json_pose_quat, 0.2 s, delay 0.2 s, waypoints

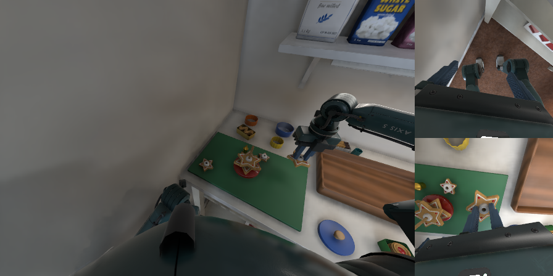R 386 -397 897, 1 0 -100, -33 -94 -1, 23. L 284 48 714, 0 -1 -100, -34 -94 1, 110. Base. Camera 110 -12 1313, 71 -10 -70, -14 -99 0
{"right": {"position": [0.386, -0.397, 0.897], "rotation": [0.002, -0.986, 0.168, -0.006], "gripper": 0.023}, "left": {"position": [0.284, 0.048, 0.714], "rotation": [0.003, 0.985, -0.174, 0.001], "gripper": 0.110}, "base": [0.000, 0.000, 0.000]}

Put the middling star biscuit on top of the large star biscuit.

{"right": {"position": [0.408, -0.346, 0.958], "rotation": [0.003, -0.995, 0.101, -0.003], "gripper": 0.018}, "left": {"rotation": [0.006, 0.986, -0.168, 0.002]}, "base": [-0.001, 0.000, 0.000]}
